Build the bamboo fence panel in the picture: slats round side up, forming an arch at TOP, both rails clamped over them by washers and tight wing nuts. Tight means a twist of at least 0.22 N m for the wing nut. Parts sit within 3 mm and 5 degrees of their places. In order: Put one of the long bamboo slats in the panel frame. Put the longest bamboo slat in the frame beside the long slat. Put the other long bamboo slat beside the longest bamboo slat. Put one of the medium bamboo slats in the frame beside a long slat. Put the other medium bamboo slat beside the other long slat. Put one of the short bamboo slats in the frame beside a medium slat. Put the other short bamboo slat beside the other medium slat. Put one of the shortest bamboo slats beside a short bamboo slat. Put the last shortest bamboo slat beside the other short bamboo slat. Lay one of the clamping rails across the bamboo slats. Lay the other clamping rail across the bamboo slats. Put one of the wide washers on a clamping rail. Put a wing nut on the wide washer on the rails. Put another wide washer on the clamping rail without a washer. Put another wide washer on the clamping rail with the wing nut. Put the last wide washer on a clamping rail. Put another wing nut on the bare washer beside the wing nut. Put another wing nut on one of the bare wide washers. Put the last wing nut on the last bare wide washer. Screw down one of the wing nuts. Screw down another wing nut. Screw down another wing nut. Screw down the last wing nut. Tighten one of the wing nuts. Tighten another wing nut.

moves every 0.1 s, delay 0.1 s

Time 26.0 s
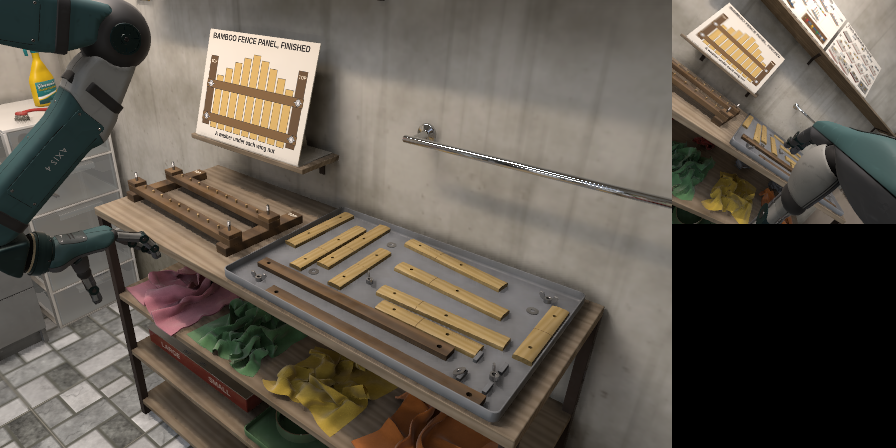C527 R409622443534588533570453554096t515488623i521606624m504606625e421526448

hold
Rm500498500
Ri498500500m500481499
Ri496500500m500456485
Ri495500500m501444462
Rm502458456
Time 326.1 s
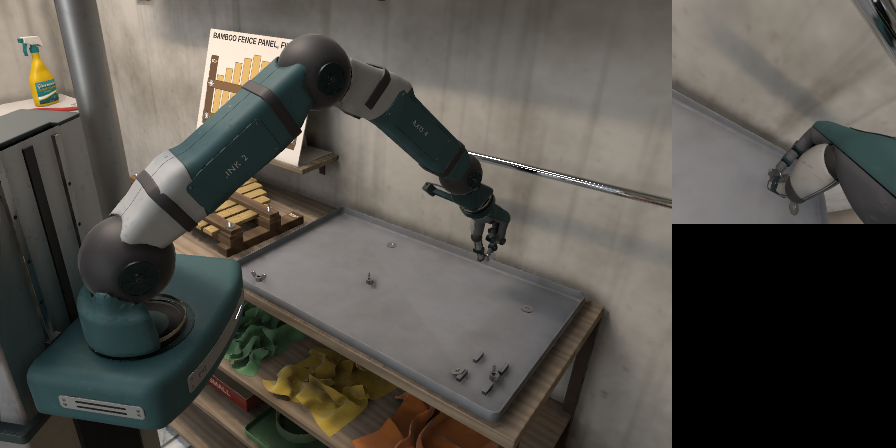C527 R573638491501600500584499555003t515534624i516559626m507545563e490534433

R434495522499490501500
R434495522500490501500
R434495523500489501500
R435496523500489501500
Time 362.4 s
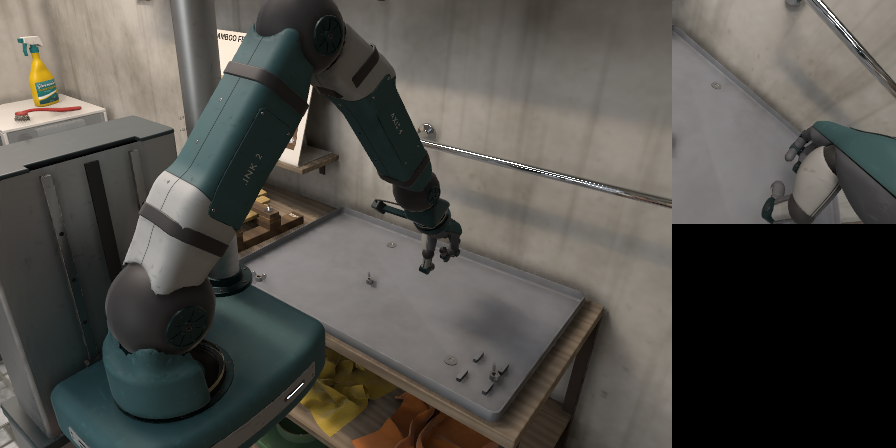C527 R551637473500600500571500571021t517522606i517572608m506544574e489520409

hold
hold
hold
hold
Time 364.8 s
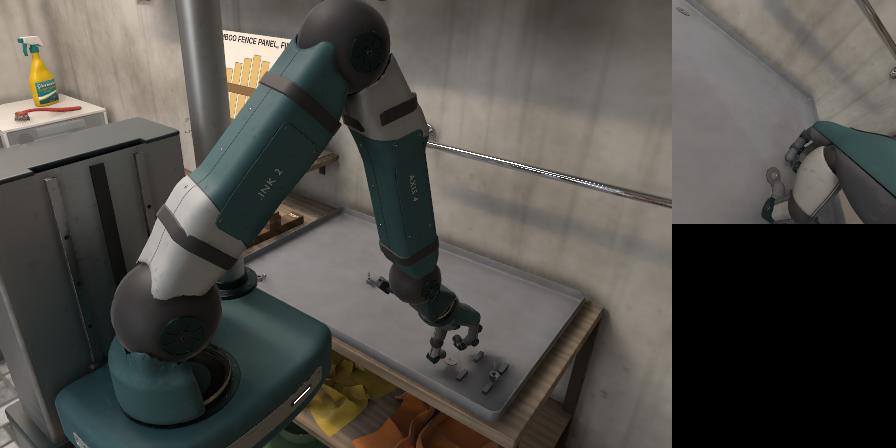C527 R551657434500600500585500553021t517522606i517572608m506544574e502522399

R500510500
R500506500500500500500
R500503500
hold
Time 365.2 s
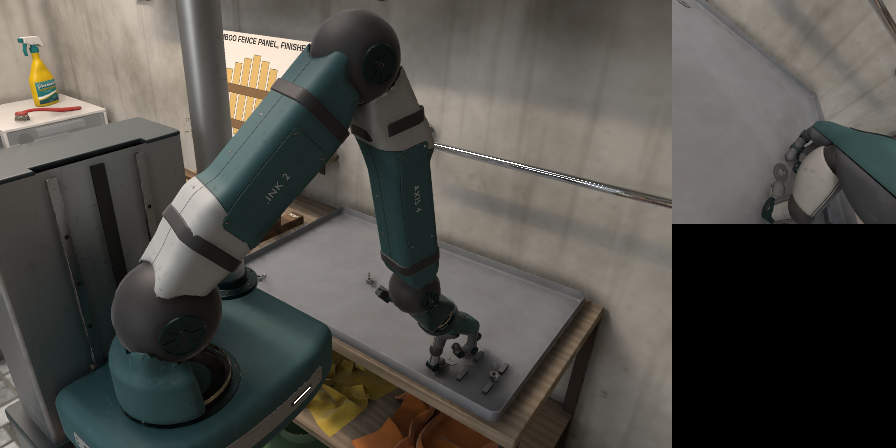C527 R551662434500600500585500553020t517522606i517572608m506544574e505525401

Rt501505500i501495500
hold
Rt500504500
R500501499t500502500i500495500
Ri500495500
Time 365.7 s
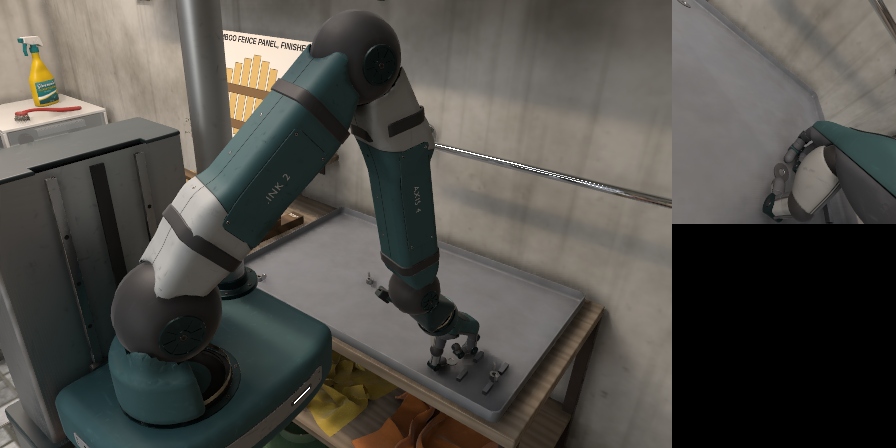C527 R551662434500600500585500552014t518527606i518567607m506544574e505525401

Rt500501500
Rt500503500i500496501
Rt500504500i500496501
Rt500501500i500500501
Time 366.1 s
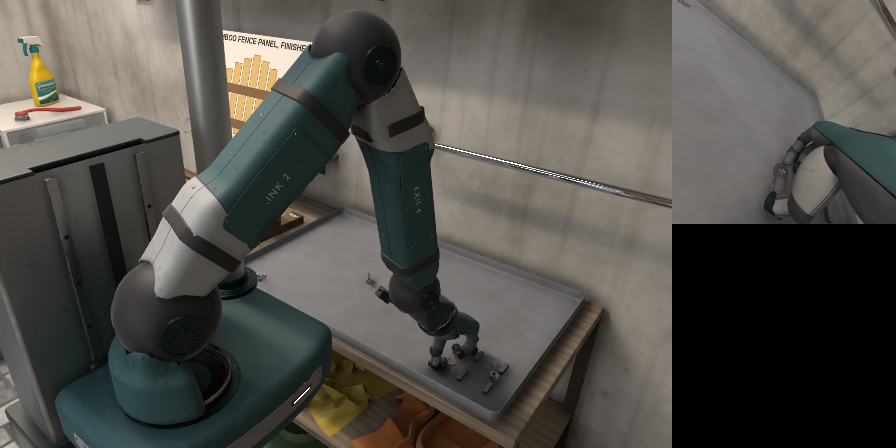C527 R551662434500600500585500552010t517528606i518563607m506544574e505525401

Rt500501499i500498499m500500499
Rt500503498i501497498m500500497
hold
R500500500t500504498i501496498m500500497
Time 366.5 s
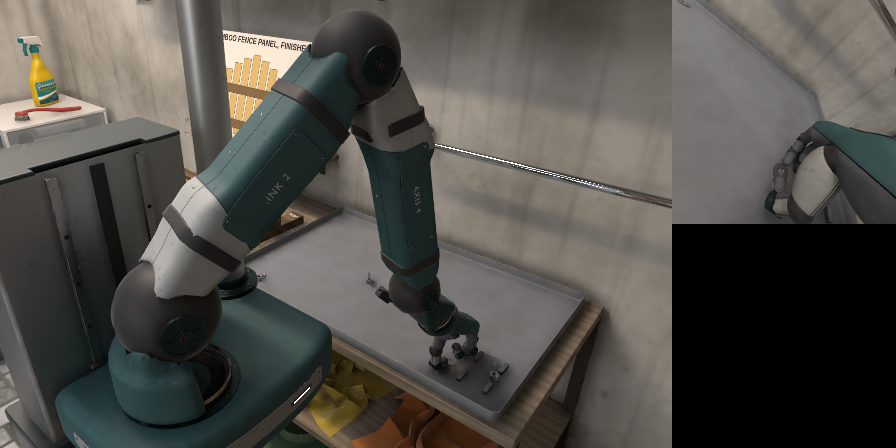C527 R551662434500600500585500552009t518529607i518563608m506544572e505525401

R500499500m500500497
R500496500m500500497
R500492500m500500497
R500488500
R500483500m500500497
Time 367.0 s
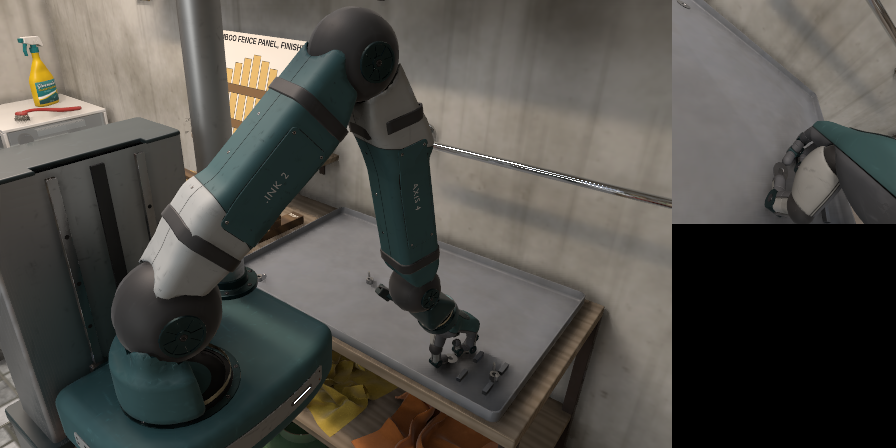C527 R551660434500600500585500552009t518530607i518563608m506544568e504524400

R502468502t499502499i500496499
R504454505t499501499m500500499
R509447510500499500500m500500501
R514451515500498500500t500501499m500500502
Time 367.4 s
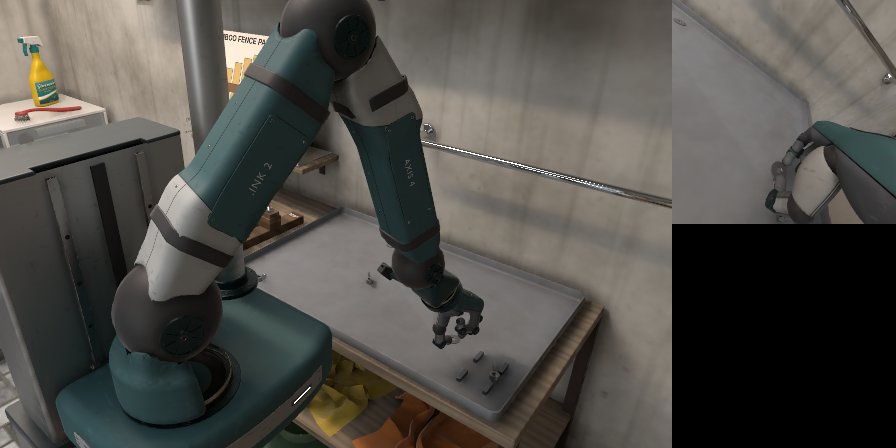C527 R552648435500600500585500553008t517530606i518562608m506544566e496516395

R520462521
R521473523500498501500
R519485520
R514493515500499500500
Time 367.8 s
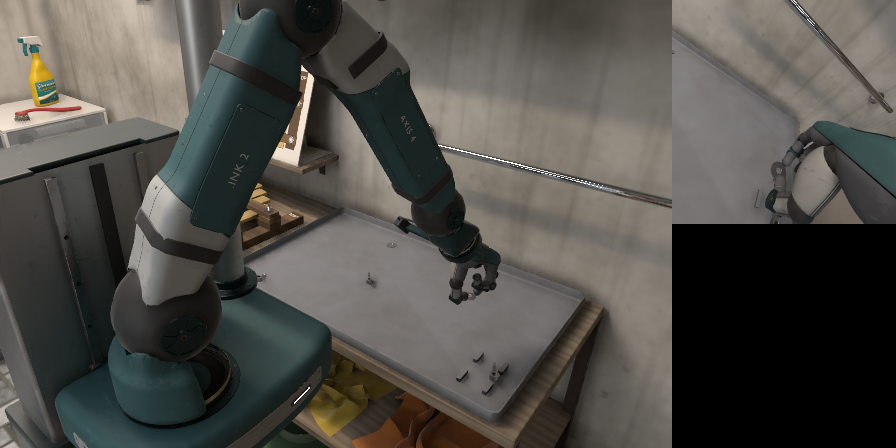C527 R558633441500600500584500554008t518530606i518562608m506544567e489512392

R508497509
hold
hold
hold
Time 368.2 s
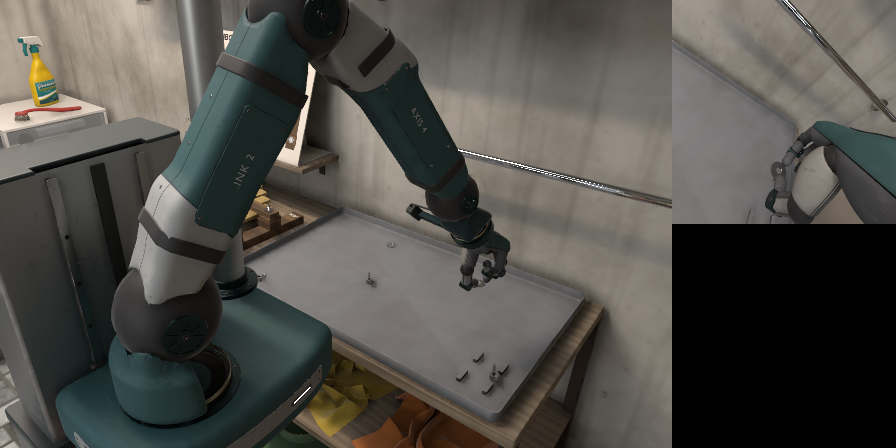C527 R562630446500600500583500555008t518530606i518562608m506544567e490513394

B498500500
B493500500
B484500500
B475500500
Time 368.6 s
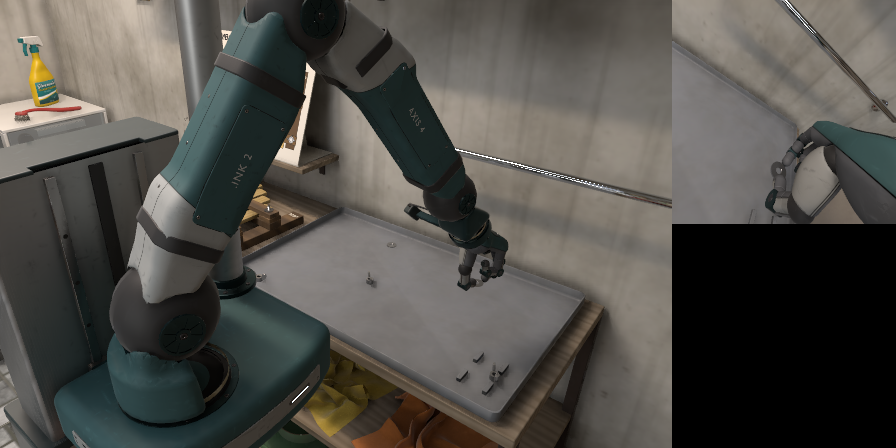C527 R561630447500600500583500555008t518530606i518562608m506544567e489513394

B467500499
B460500499
B452500499
B445500499
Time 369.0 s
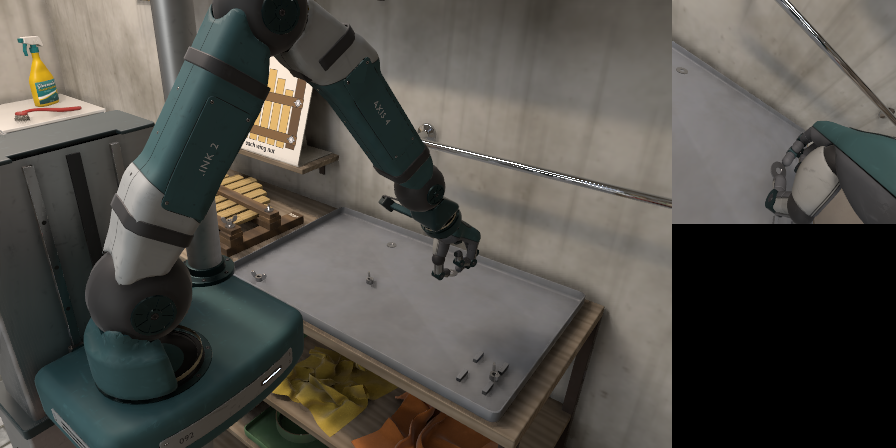C527 R550630456500600500583500555008t518530606i518562608m506544567e480513402

B440500499
B435500499
B431500499
B428500499
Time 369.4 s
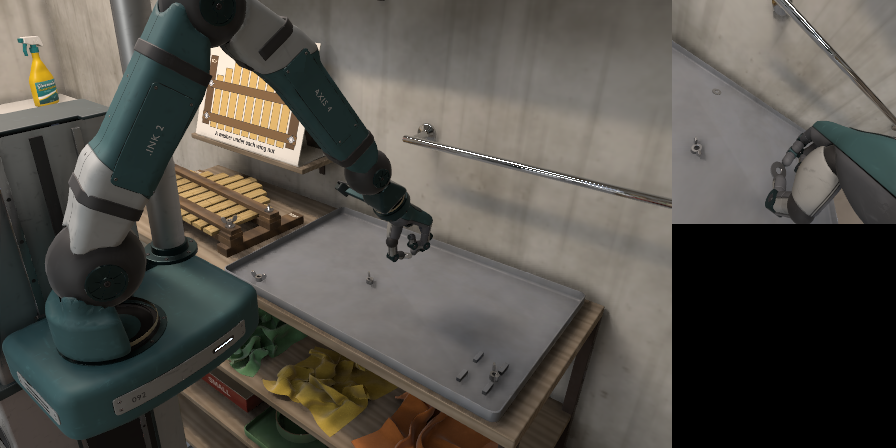C527 R531630472500600500584500555008t518530606i518562608m506544567e461513417

B426500499
B425500499
B425500499
B426500499
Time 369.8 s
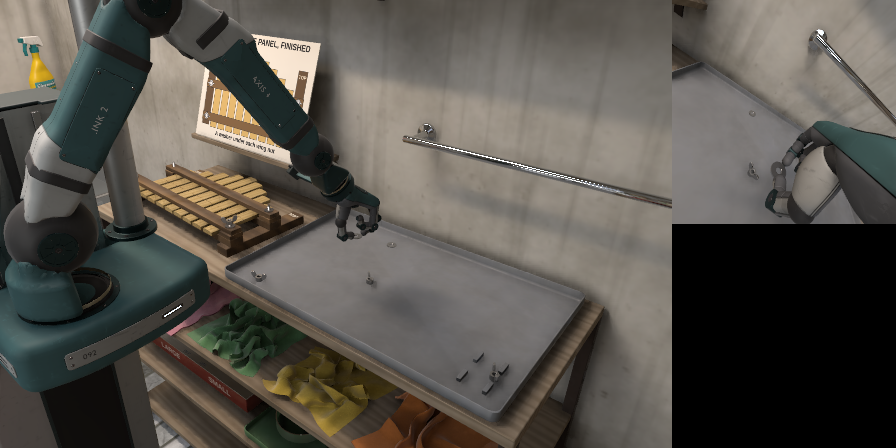C527 R510630489500600500584500555008t518530606i518562608m506544567e437513437

B429500499
B433500499
B437500499
B441500499
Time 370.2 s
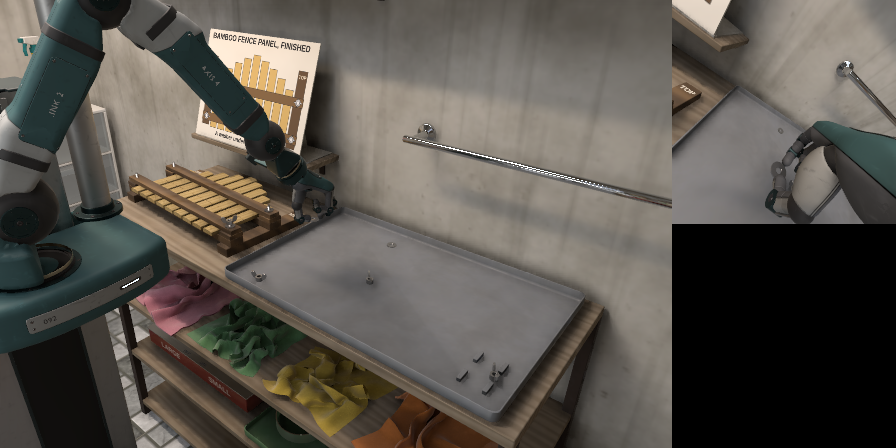C527 R485630509500600500584500555008t518530606i518562608m506544567e415513455

B448500499
B455500499
B462500500
B470500500
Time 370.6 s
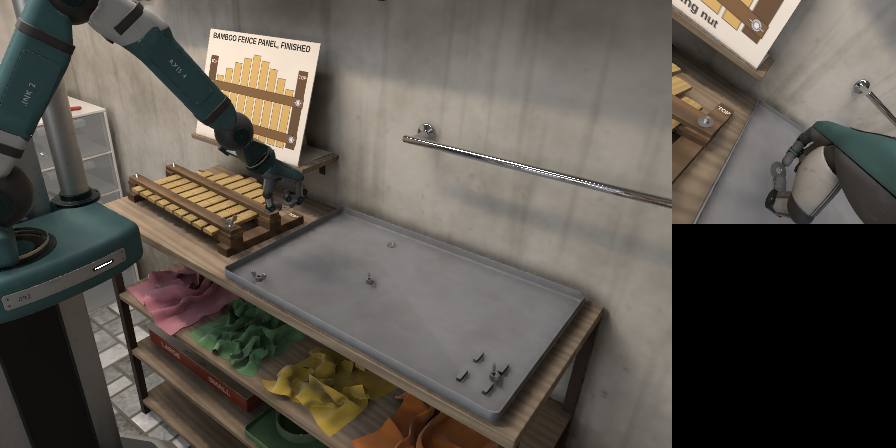C527 R469630522500600500584500554008t518530606i518562608m506544567e398513469

B478500500
B487500500
hold
B500500507
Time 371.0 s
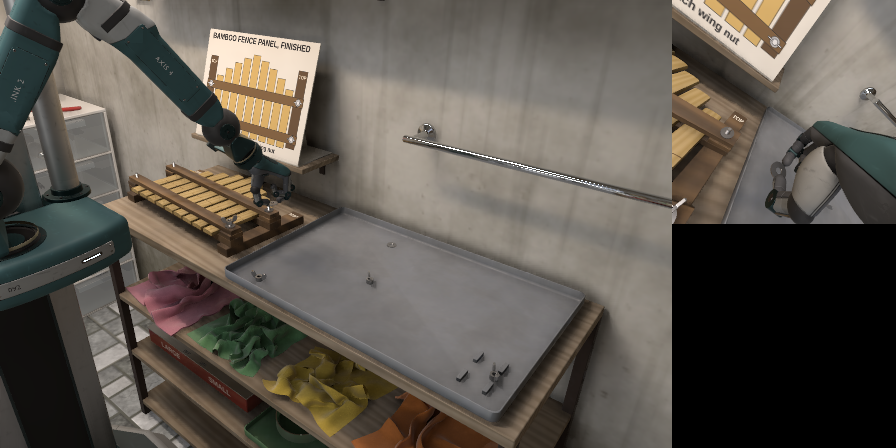C527 R463630527500600500584500554008t518530606i518562608m506544567e390513475

B501500516
B500500528
R499500501 B500500538
R499500501500499500500 B500500548
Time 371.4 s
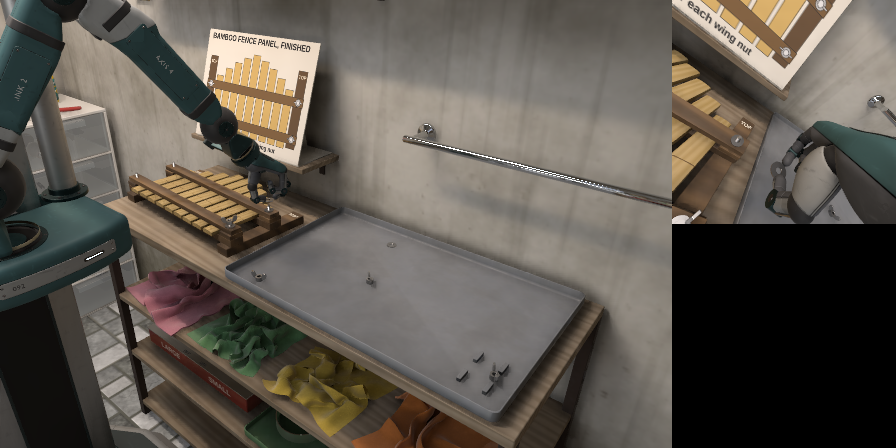C527 R459630534500600500581500559008t518530606i518562608m506544567e389513477

B500500556
B500500563
R499500500500500500500 B500500570
R500500500 B500500576
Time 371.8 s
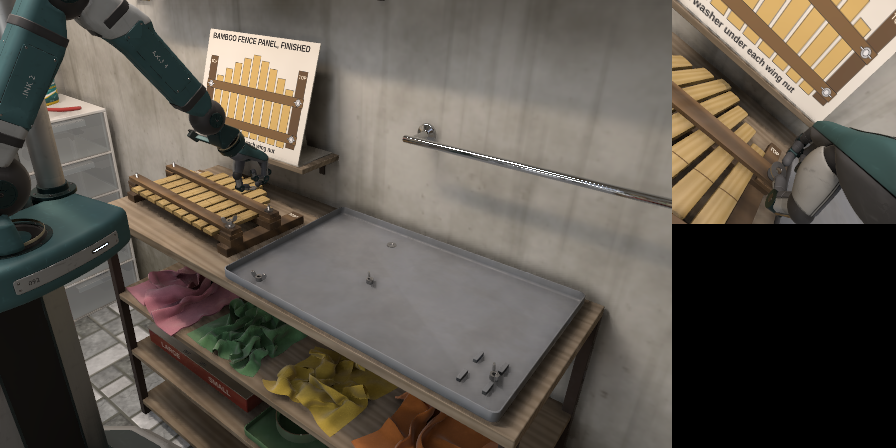C527 R446630552500600500570500572008t518530606i518562608m506544567e386513485

B500500581
B500500583
B500500584
B500500585
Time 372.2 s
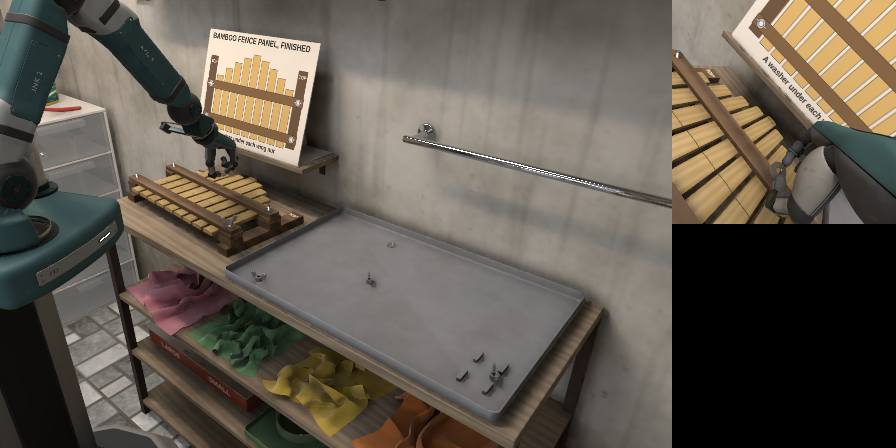C527 R422630574500600500551500586008t518530606i518562608m506544567e380513494

R499500500 B500500584
B500500581
B500500577
B500500572
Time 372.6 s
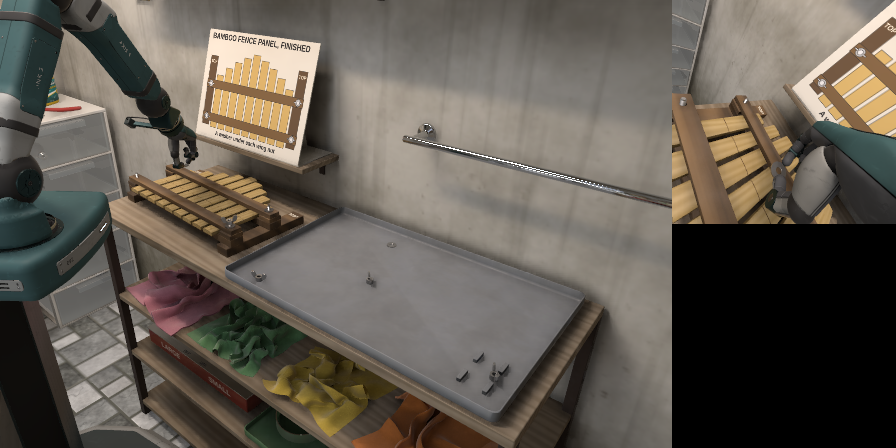C527 R393630589500600500530500596008t518530606i518562608m506544567e371513502

B500500566
R500499500 B500500558
B500500549
B500500541
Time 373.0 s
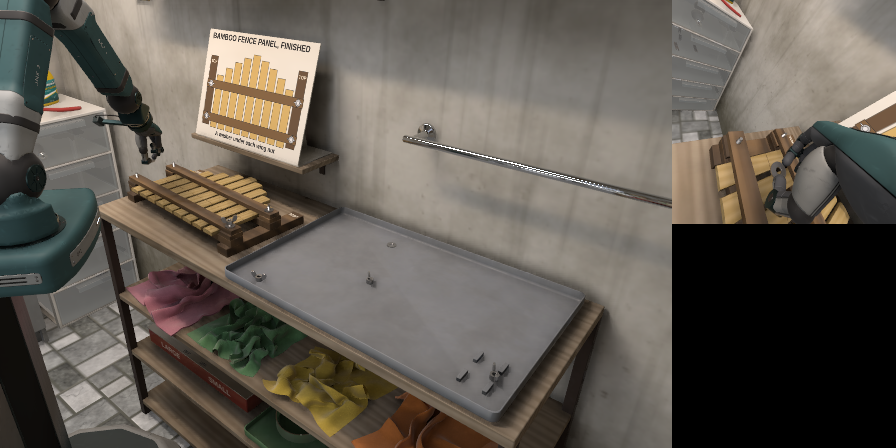C527 R369630596500600500512500599008t518530606i518562608m506544567e363513507

R501500500 B500500531
B500500520
B500500509
R501500499
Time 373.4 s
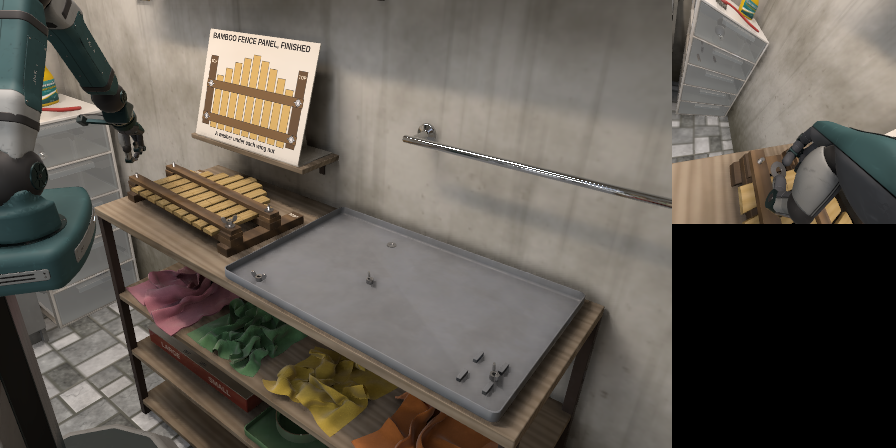C527 R358630598500600500504500600008t518530606i518562608m506544567e359513509

hold
hold
hold
R496504513500499500500
R492510524
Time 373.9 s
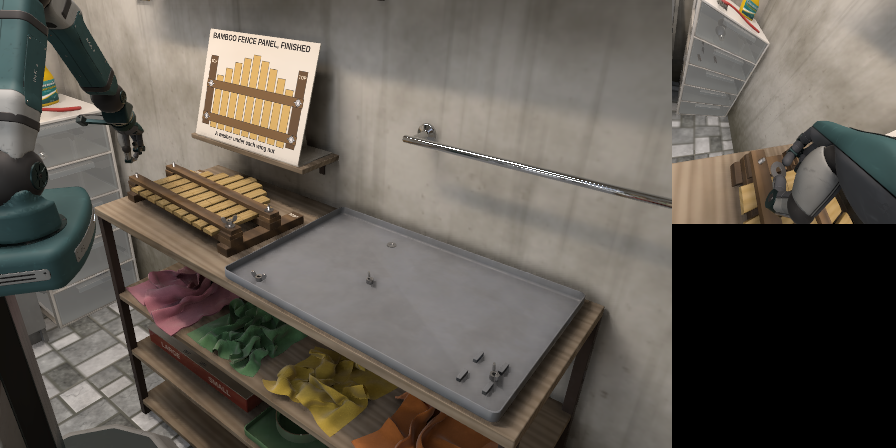C527 R359630598500600500504500600008t518530606i518562608m506544567e359513509

R492516524500499500500
R495519514
R498517505
R499514501501500500500
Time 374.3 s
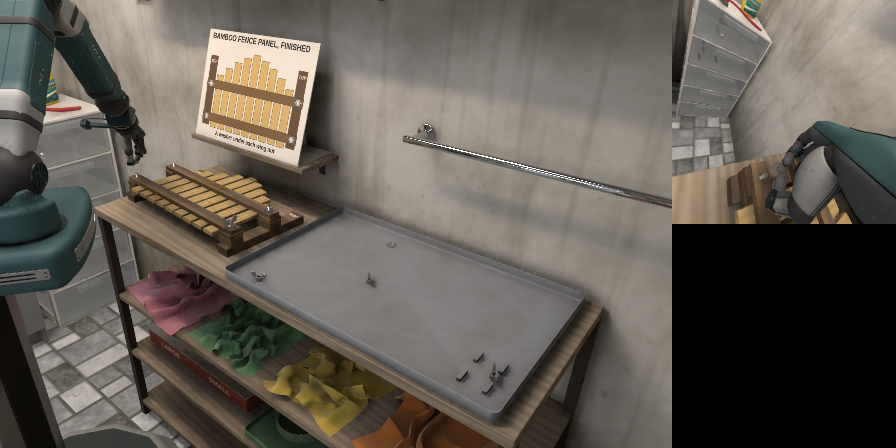C527 R356635606500600499502501600008t518530606i518562608m506544567e358518517

R500511500
R499507500
hold
R500501499
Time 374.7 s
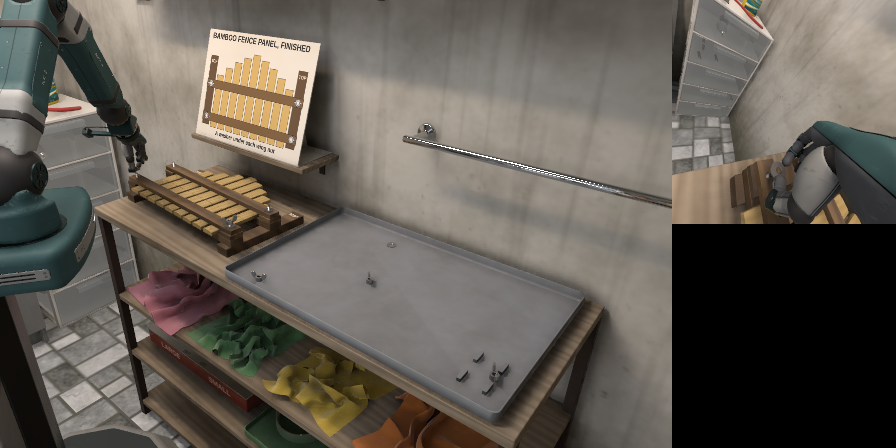C527 R356640607500600500502500600008t518530606i518562608m506544567e358521520

hold
hold
R500501500
R499502501500499500500
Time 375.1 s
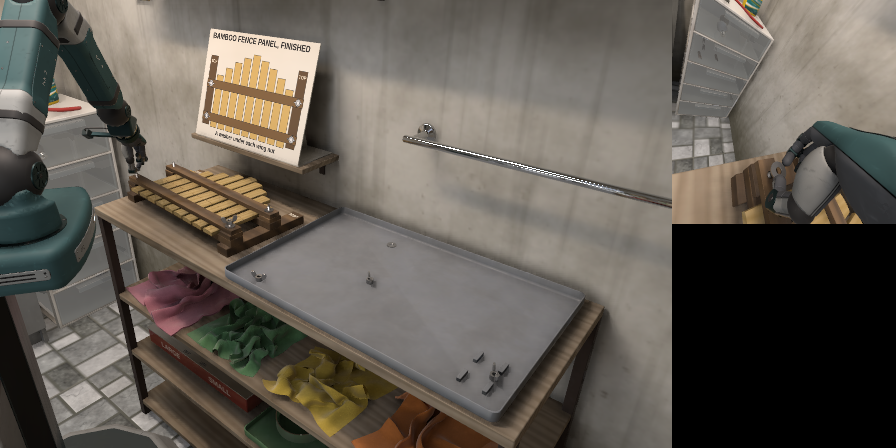C527 R356641606500600500502500600008t518530606i518562608m506544567e358521520

R499502501
R500502500
R500502499500500500500
R500502499
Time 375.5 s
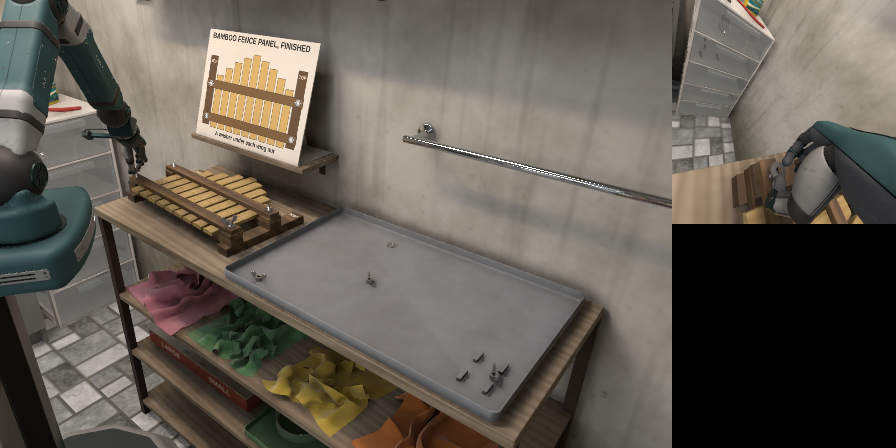C527 R355641607500600500501500600008t518530606i518562608m506544567e358522521

R500502500
R500502500
R501502500
R500503500
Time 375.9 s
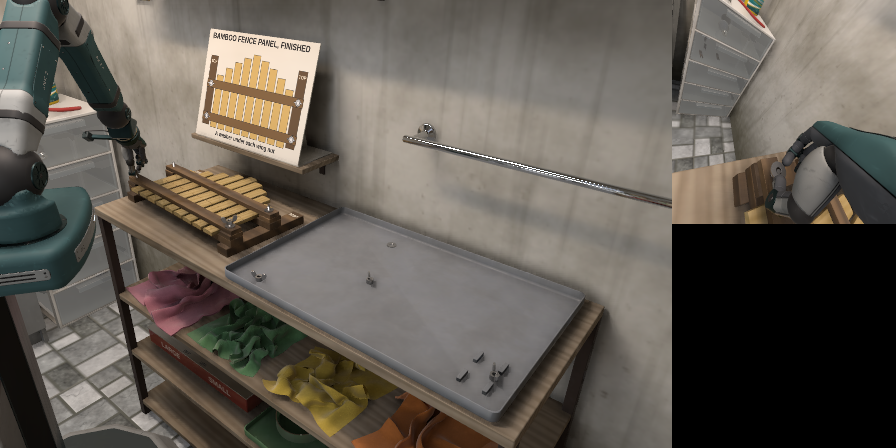C527 R356642607500600500501500600008t518530606i518562608m506544567e358522521

R500504500
R500505500
R500505500
R500505500t500501500
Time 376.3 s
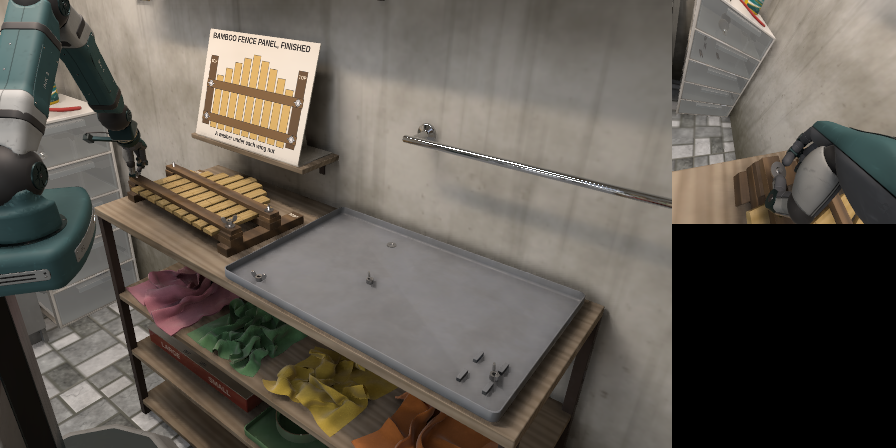C527 R356644607500600500501500600008t518530606i518562608m506544567e358523522

Rt500501500i500499500
Rt500499500i500501500
Rt500496500i500504500
Rt499494500i499506500
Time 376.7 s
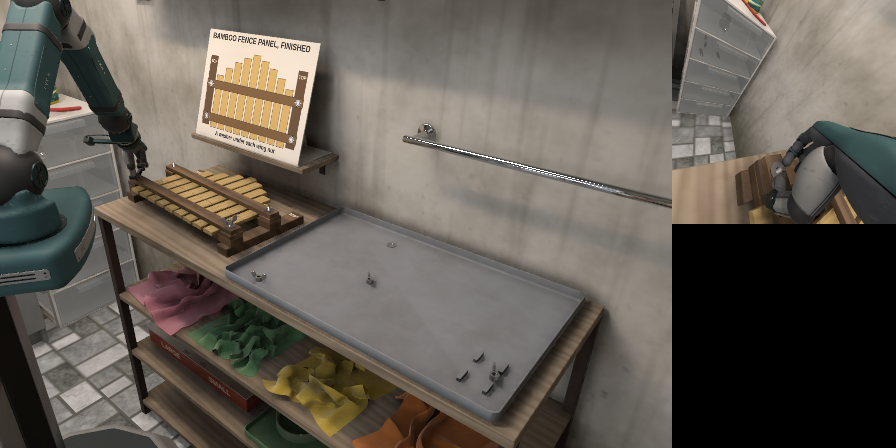C527 R356645607500600500501500600008t518530607i518562608m506544567e358523523

Rt499493501i499509500m500500503
Rt499496500m500500505
Rm500500505
Rm500500504
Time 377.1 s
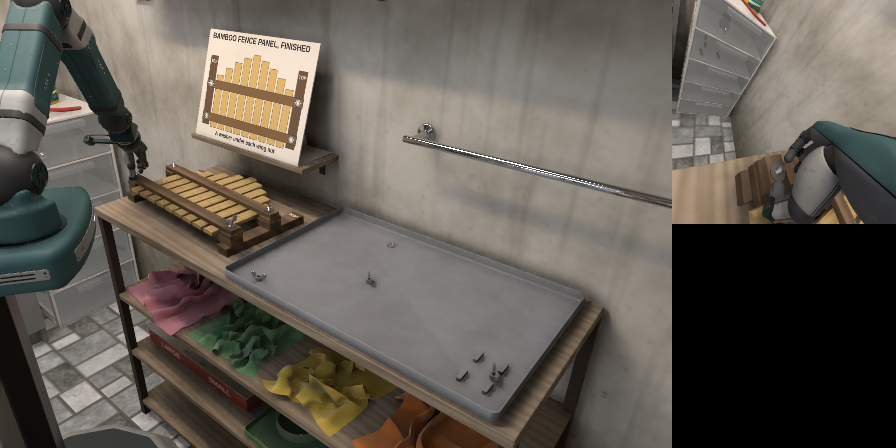C527 R356645607500600500501500600020t517523607i517571608m506544570e358523523

hold
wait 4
R500499499
R500497499
R500494499
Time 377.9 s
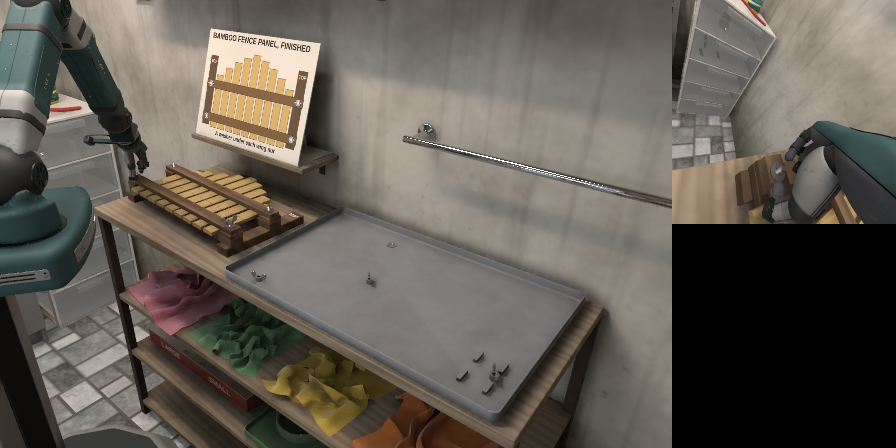C527 R356645607500600500501500600020t516522607i517572608m506544574e358523523

R500488497
R500482494
R500478491
R500478489
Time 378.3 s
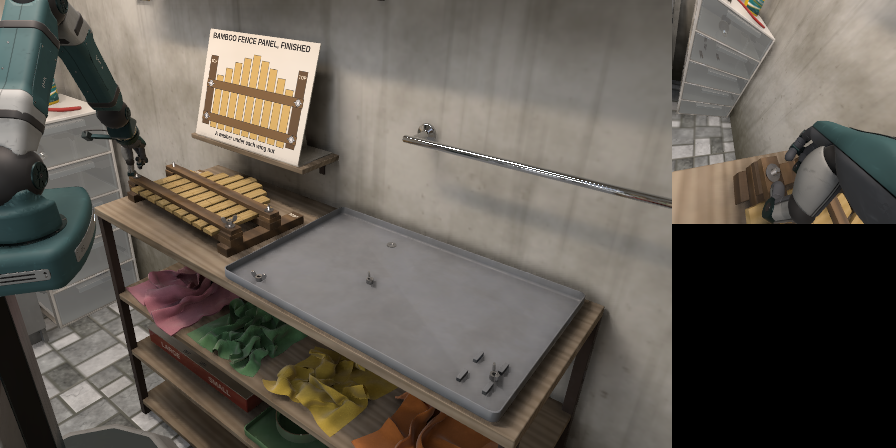C527 R356641605500600500501500600020t516522607i517572608m506544574e358520520

R500482491
R500488494
R500494497
hold
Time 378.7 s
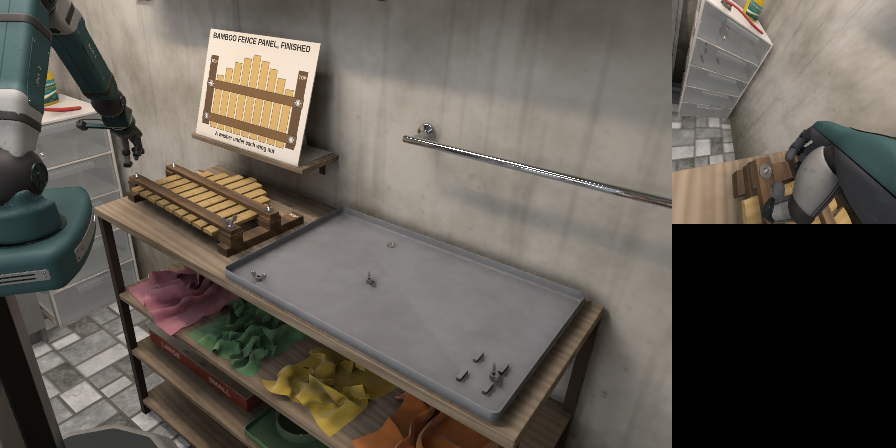C527 R356633602500600500501500600020t516522607i517572608m506544574e358516513

hold
hold
R514500492500503500500
R528500483500506500500
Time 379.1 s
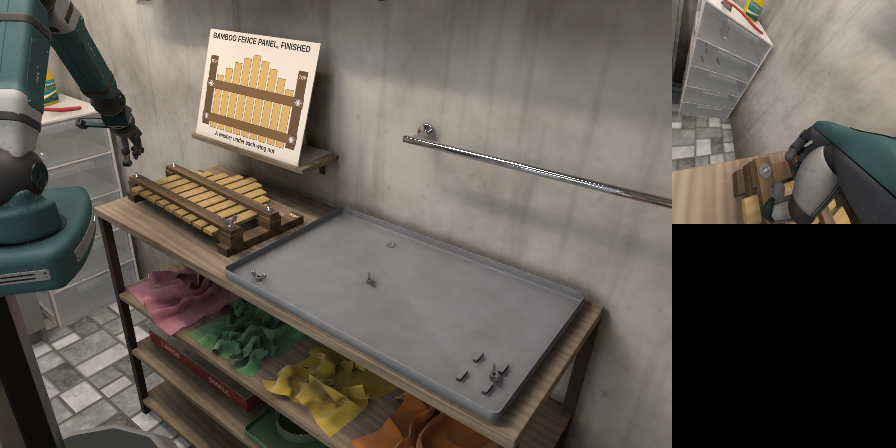C527 R356633601500600500502500600020t516522607i517572608m506544574e358515513

R543500473500510500500
R552501468500512500500
R556501466500514500500
R558501466499514500500
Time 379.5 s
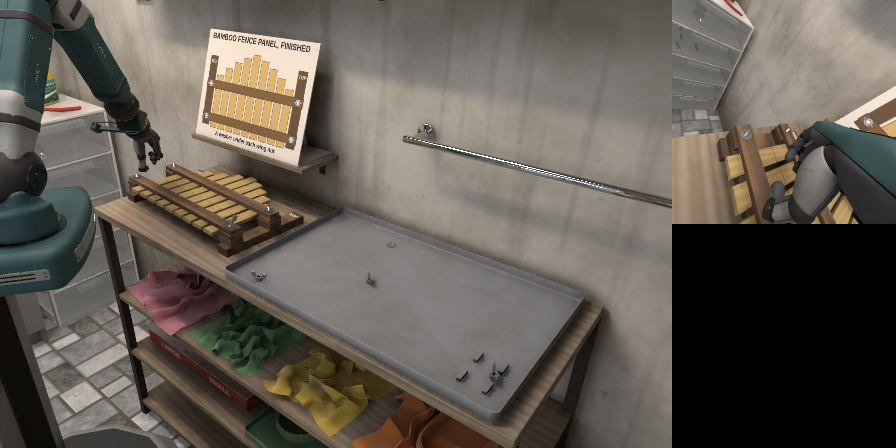C527 R374633591500600500516500599020t516522607i517572608m506544574e363512507

R560501466499515500500
R561502466499515499500
R561502466500516499500
R561502467500516499500
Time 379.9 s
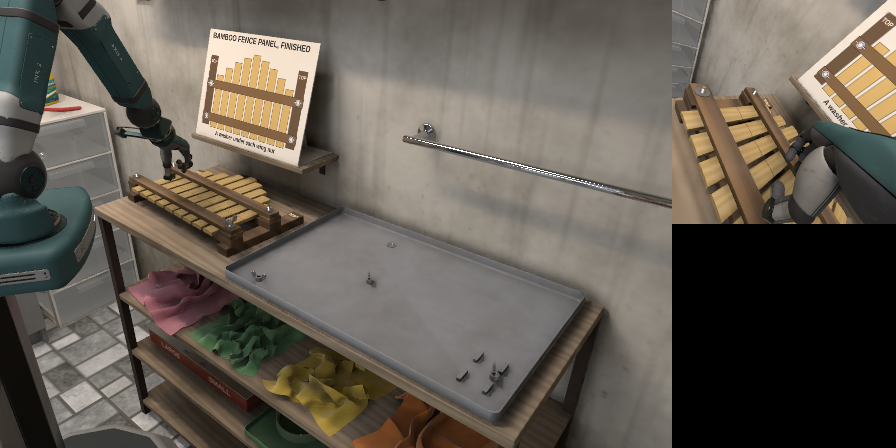C527 R397634577500600500537500593020t516522607i517572608m506544574e370510501

R562502467499516499500
R562503467499516499500
R562503467500516499500
R563503467500516499500
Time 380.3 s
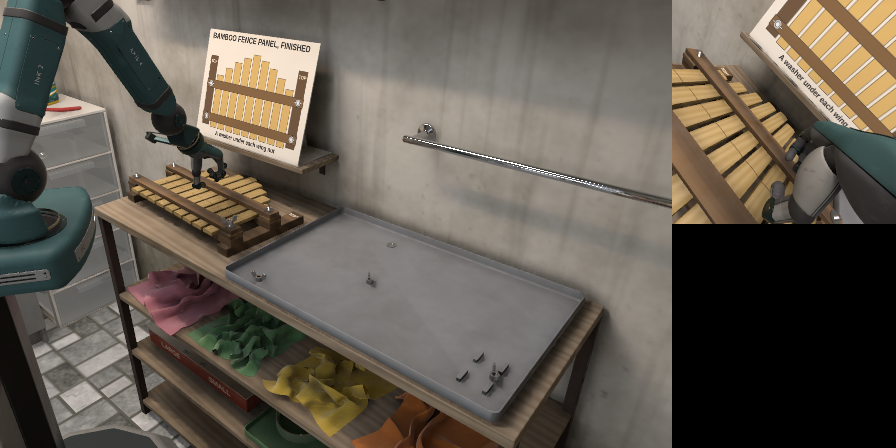C527 R420635565499600500557500582020t516522607i517572608m506544574e377510497

R563504467499515500500
R563505467499515500500
R563505469500514499500
R563505469500514499500
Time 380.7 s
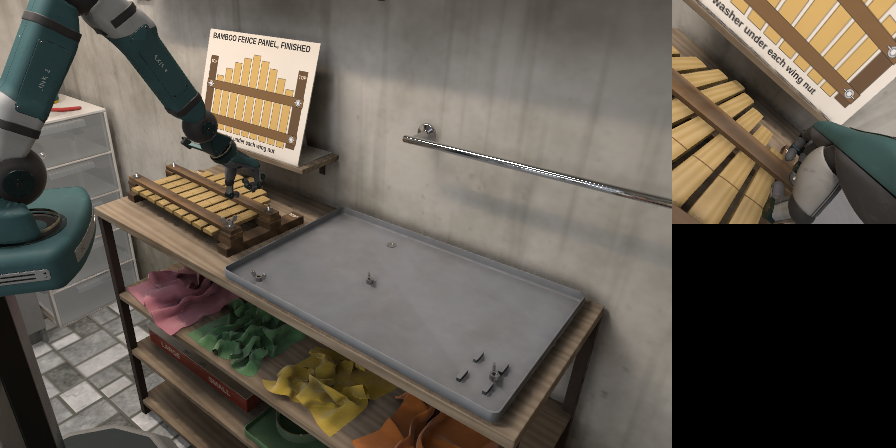C527 R441636555499600500572501570020t516522607i517572608m506544574e387512495

R564505470500513499500
R564506471500512499500
R564507472500511499500
R563508474500510499500
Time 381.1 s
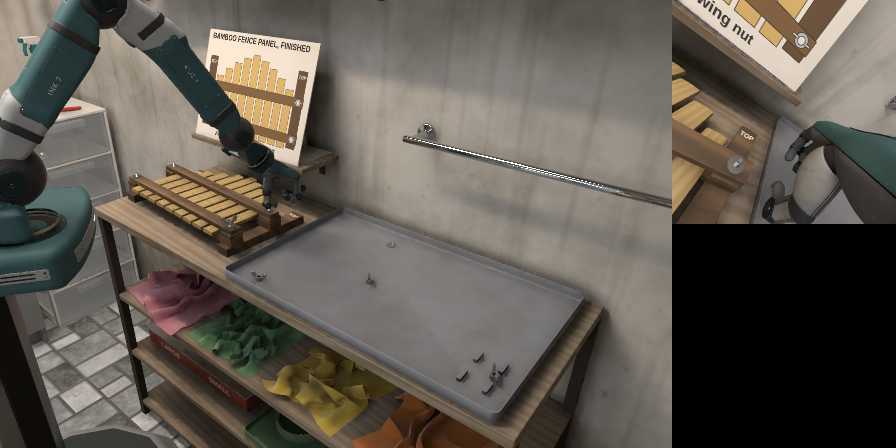C527 R470639543499600500584501554020t516522607i517572608m506544574e398517494

R564508476500510499500
R565509478500509499500
R565511480500508499500
R565513484500506499500
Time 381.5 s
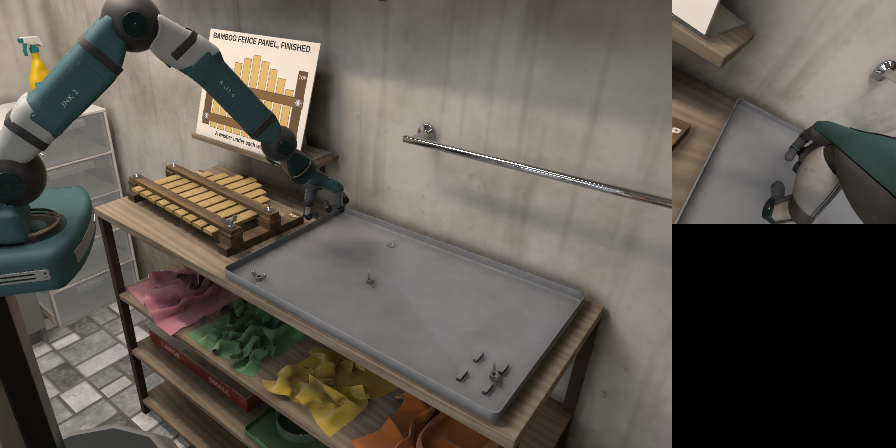C527 R495642534499600500591501542020t516522607i517572608m506544574e412527492

R565515490500505499500
R563518496500504499500
R555519503
R544518509500501499500
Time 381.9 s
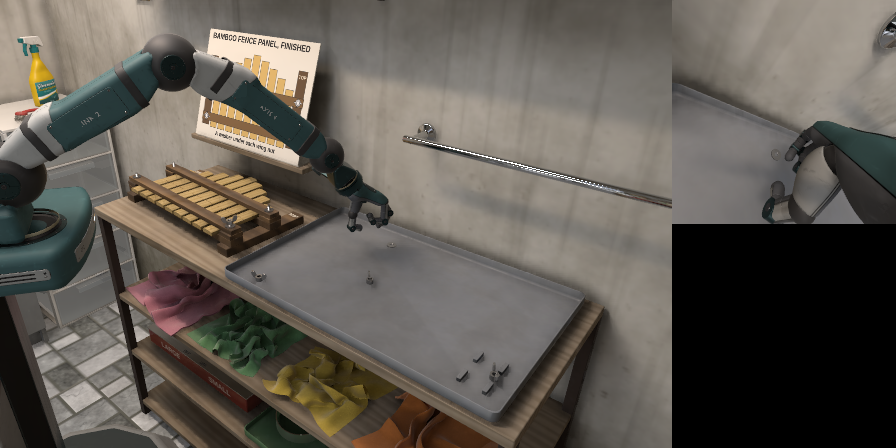C527 R521649532499600500594501535020t516522607i517572608m506544574e426544492

R531515513
R520512513500499499500
R510507508
R504503503
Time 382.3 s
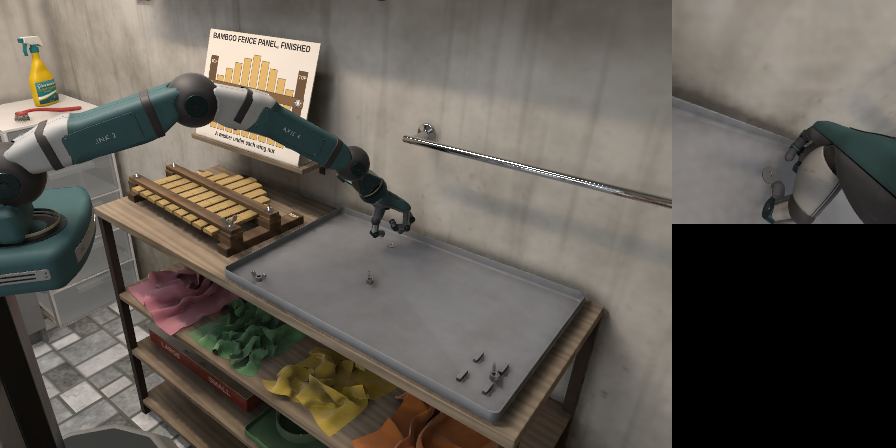C527 R532654536499600500594501535020t516522607i517572608m506544574e433561494

hold
hold
hold
hold
R500506500
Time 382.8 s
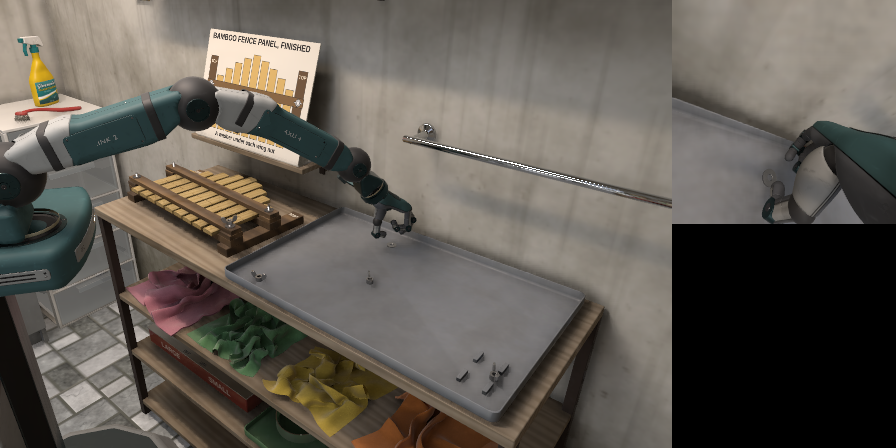C527 R533655537500600500593501536020t516522607i517572608m506544574e433563495

R500513501501500499500
R500516501
R500513500
R500510500500500500500
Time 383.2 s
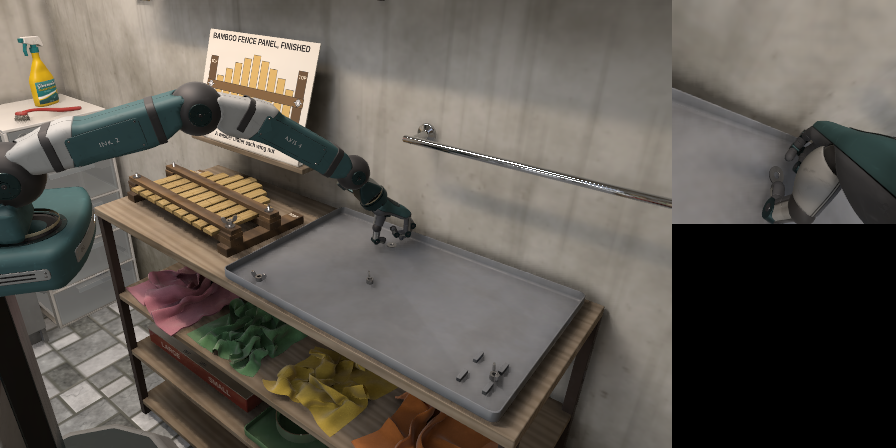C527 R533659537500600500593499536020t516522607i517572608m506544574e434565495

R500507500
R500503500
R499502499
Rt501506500i501495500
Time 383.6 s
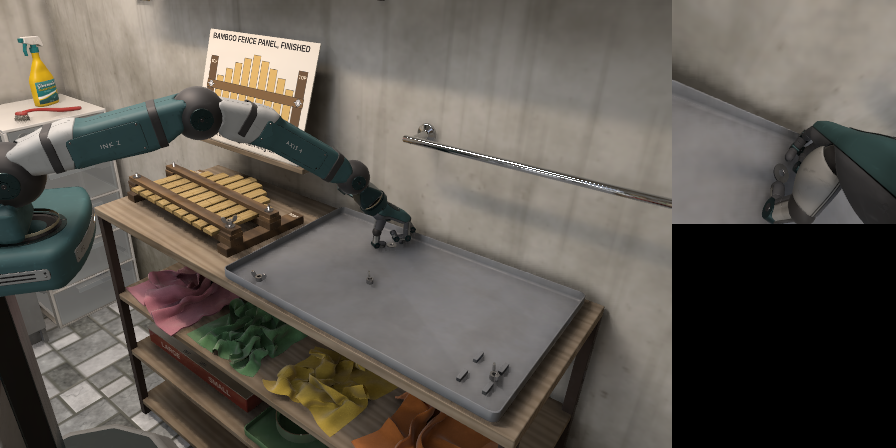C527 R533662537500600500593499536020t516522607i517572608m506544574e435567495

hold
R500501500
Ri500495500
Ri500495500
